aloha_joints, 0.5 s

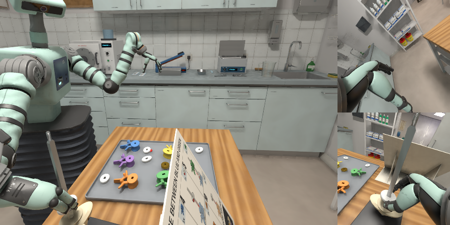R joints 2 48 72 81 111 -128 36, 267 -672 1000, 22 44 -87, 89 -45 0, 16, tips 13 19 105, 13 58 106, 5 37 56. L joints 65 -15 25 108 42 -159 54, 535 167 1108, 0 0 -100, -100 0 0, 81, tips 13 10 103, 18 -89 104, 3 -90 105. Torso joints 270. Base. Camera 417 -988 1305, 17 91 -37, 98 -19 -1
[1.133, -0.260, 0.442, 1.881, 0.729, -2.779, 0.936, 1.00, 0.013, 0.010, 0.103, 0.018, -0.089, 0.104, 0.003, -0.090, 0.105, 0.033, 0.842, 1.264, 1.417, 1.930, -2.237, 0.634, 0.20, 0.013, 0.019, 0.105, 0.013, 0.058, 0.106, 0.005, 0.037, 0.056, 0.270, 0.000, 0.000, 0.000]

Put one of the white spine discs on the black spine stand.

[1.133, -0.260, 0.442, 1.881, 0.728, -2.779, 0.936, 1.00, 0.013, 0.010, 0.103, 0.018, -0.089, 0.104, 0.003, -0.090, 0.105, 0.044, 0.817, 1.265, 1.409, 1.896, -2.220, 0.594, 0.01, 0.013, 0.025, 0.104, 0.013, 0.052, 0.105, 0.005, 0.037, 0.057, 0.270, 0.000, 0.000, 0.000]
